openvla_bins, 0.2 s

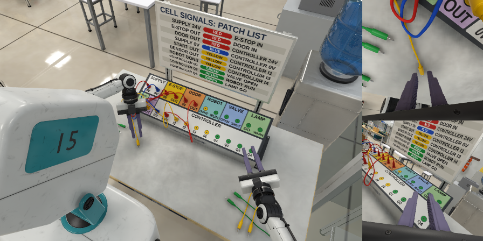R 265 119 938, -4 -67 74, 96 -24 -17, 23. L -208 67 1133, 9 92 39, 98 -15 13, 23. Base. Camera 981, 0 -62 -79

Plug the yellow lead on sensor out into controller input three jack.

128 128 128 128 128 128 46 127 138 133 125 125 123 46 128 128 128
